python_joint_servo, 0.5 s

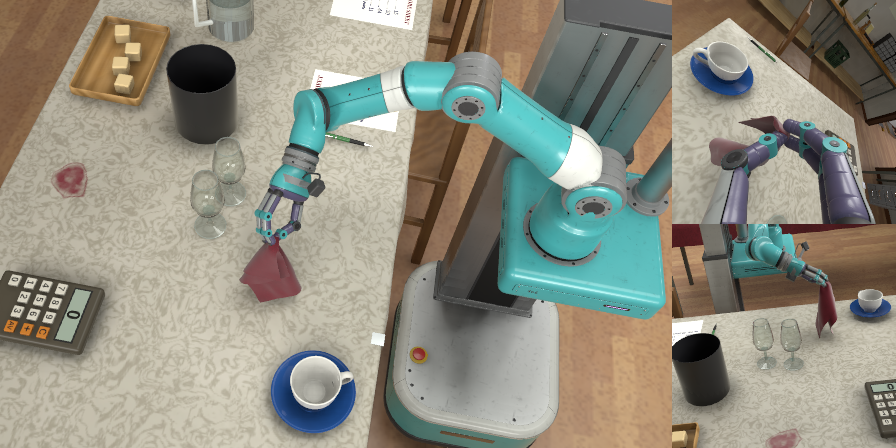R joints 91 51 74 45 77 -94, 237 -518 199, 83 -15 -53, 24 -77 60, 0, tips 0 -3 119, 10 6 122, -10 6 122. Torso joints 530. Camera 873 -388 1249, -55 -2 -84, -17 98 8
arm.servo_j([1.596, 0.887, 1.297, 0.784, 1.353, -1.642])
arm.gripper.move(0.000)
arm.move_thumb(0.000, -0.003, 0.119)
arm.move_index(0.010, 0.006, 0.122)
arm.move_middle(-0.010, 0.006, 0.122)
torso.move(0.530)

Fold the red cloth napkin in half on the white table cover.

arm.servo_j([1.616, 0.812, 1.283, 0.881, 1.227, -1.720])
arm.move_thumb(0.000, 0.008, 0.113)
arm.move_index(0.010, -0.005, 0.117)
arm.move_middle(-0.010, -0.004, 0.117)
